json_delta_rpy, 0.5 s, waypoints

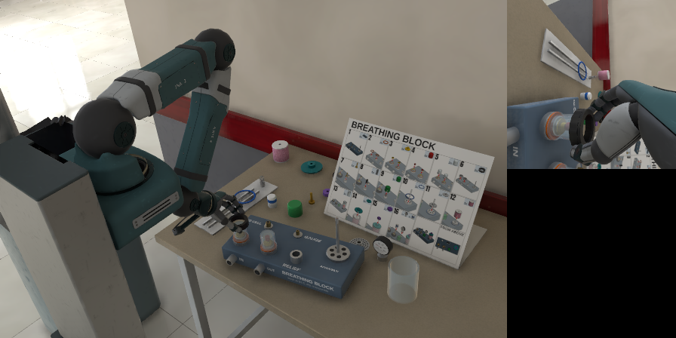R 368 24 124, 42 -39 -82, 74 68 6, 52, tips 14 12 124, 21 79 125, 4 78 125. Base. Camera -354 -816 996, 58 61 -54, 66 -74 -12

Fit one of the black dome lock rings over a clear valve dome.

{"arm": {"position": {"x": 0.8, "y": 0.3, "z": -9.1}, "rotation": {"roll": -0.1, "pitch": 0.0, "yaw": -0.1}, "grip": 0.38, "thumb": {"thumb_x": 0.4, "thumb_y": 6.2, "thumb_z": -0.2}, "index": {"index_x": -0.3, "index_y": -5.7, "index_z": -0.6}, "middle": {"middle_x": 0.0, "middle_y": -0.4, "middle_z": -0.1}}}
